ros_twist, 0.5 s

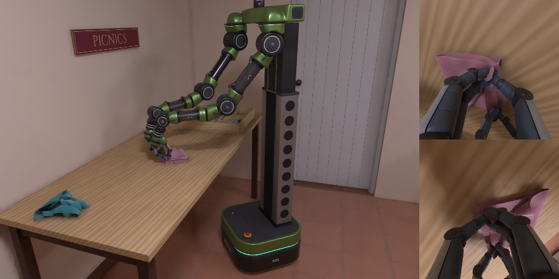R 643 -55 30, -31 10 -94, -95 -10 30, 0, tips 0 -7 145, 12 3 146, -12 1 146. L 625 51 31, -31 -10 -95, 95 -10 -30, 0, tips 0 8 146, 12 -8 146, -12 -5 148. Base. Camera 878 1699 726, -28 -90 -34, -95 31 -3

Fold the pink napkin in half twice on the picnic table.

right_twist: {linear: {x: -0.011, y: -0.002, z: 0.000}, angular: {x: -0.01, y: -0.03, z: 0.00}}
right_gripper: {position: 0.000}
right_thumb: {thumb_x: 0.000, thumb_y: 0.000, thumb_z: 0.000}
right_index: {index_x: 0.000, index_y: 0.000, index_z: 0.000}
right_middle: {middle_x: 0.000, middle_y: 0.000, middle_z: 0.000}
left_twist: {linear: {x: -0.001, y: 0.001, z: -0.001}, angular: {x: -0.01, y: -0.01, z: 0.00}}
left_gripper: {position: 0.000}
left_thumb: {thumb_x: 0.000, thumb_y: 0.000, thumb_z: 0.000}
left_index: {index_x: 0.000, index_y: 0.000, index_z: 0.000}
left_middle: {middle_x: 0.000, middle_y: 0.000, middle_z: 0.000}
cmd_vel: {linear: {x: 0.000, y: 0.000}, angular: {z: 0.000}}
